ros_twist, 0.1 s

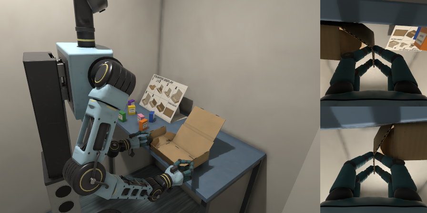R 396 -267 873, 99 11 2, -11 99 6, 0, tips 19 -6 130, 19 6 131, -19 7 130, -19 -5 131. L 360 56 867, 99 10 1, -10 99 -5, 0, tips 19 4 129, 19 -8 130, -19 -5 130, -19 7 130. Base. Camera -121 -760 1457, 51 76 -39, 84 -54 6

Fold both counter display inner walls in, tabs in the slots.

right_twist: {linear: {x: 0.001, y: 0.006, z: -0.044}, angular: {x: -0.62, y: 0.01, z: 0.02}}
right_gripper: {position: 0.000}
right_thumb: {thumb_x: 0.000, thumb_y: 0.000, thumb_z: 0.000}
right_index: {index_x: 0.000, index_y: 0.000, index_z: 0.000}
right_middle: {middle_x: 0.000, middle_y: 0.000, middle_z: 0.000}
right_ring: {ring_x: 0.000, ring_y: 0.009, ring_z: -0.010}
left_twist: {linear: {x: 0.008, y: -0.011, z: -0.036}, angular: {x: 0.70, y: 0.05, z: 0.06}}
left_gripper: {position: 0.000}
left_thumb: {thumb_x: -0.008, thumb_y: 0.002, thumb_z: 0.014}
left_index: {index_x: 0.000, index_y: 0.000, index_z: 0.000}
left_middle: {middle_x: 0.000, middle_y: 0.000, middle_z: 0.000}
left_ring: {ring_x: 0.000, ring_y: 0.000, ring_z: 0.000}
cmd_vel: {linear: {x: 0.000, y: 0.000}, angular: {z: 0.00}}
